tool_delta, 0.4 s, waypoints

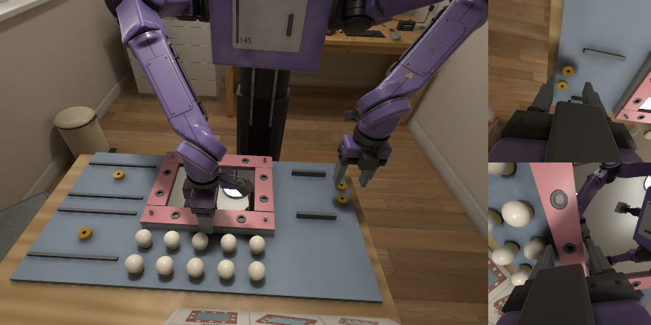R -71 527 355, -1 100 0, 5 0 100, 61. L 275 472 430, 0 100 0, -100 0 5, 54. Base. Camera 1398, 2 70 72, 100 -3 0

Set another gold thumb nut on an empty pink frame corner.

R500500492500500500493 L500500501500500500490 B500500500
